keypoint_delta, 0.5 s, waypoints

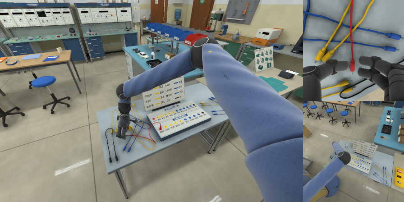R -193 732 545, -12 99 -9, -20 -12 -97, 21, tips 0 -23 158, 15 21 160, -15 21 159. Base. Head -5 38. Camera 752, 0 62 78, 100 0 0

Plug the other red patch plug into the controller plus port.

R505517496484497510482497501t500501500i500501500m500501500 B500500500
